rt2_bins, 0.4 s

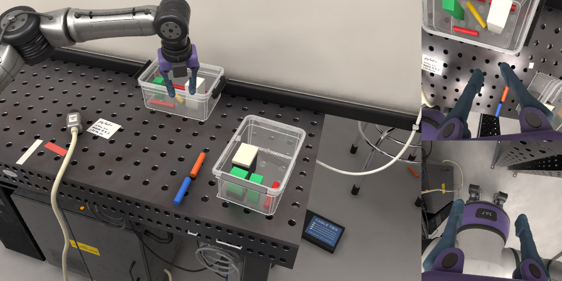R 308 10 1080, 0 0 -100, 0 -100 0, 100. L 392 704 990, -5 21 -98, 88 46 5, 34. Camera 715 -10 1540, -24 69 -68, 95 33 0

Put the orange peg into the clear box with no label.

0 128 128 128 128 128 128 0 160 75 131 131 136 77 168
